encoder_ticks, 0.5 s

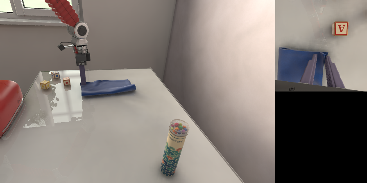R joints -32 29 117 0 34 28, 431 256 26, 0 0 -100, -6 100 0, 24. Camera 493 -580 455, 25 82 -51, 97 -25 7
1685,2374,3381,2049,2439,2370,24

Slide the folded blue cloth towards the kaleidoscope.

1691,2346,3373,2049,2474,2364,31
